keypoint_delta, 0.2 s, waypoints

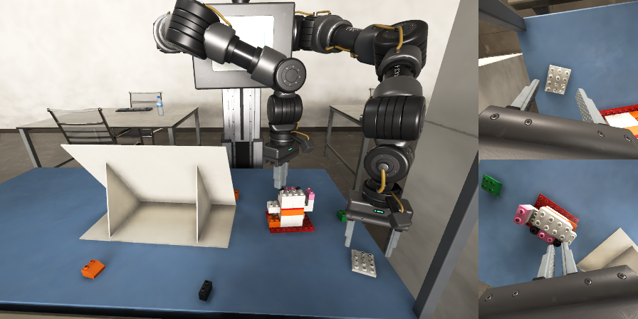R 110 308 563, 0 100 0, -67 0 -74, 13. L 280 376 390, 0 100 0, -92 0 40, 69. Base. Camera 436, -1 38 92, 100 2 0

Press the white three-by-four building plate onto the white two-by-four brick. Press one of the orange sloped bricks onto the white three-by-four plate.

R499486500500500500500500501 L500500500 B500500500
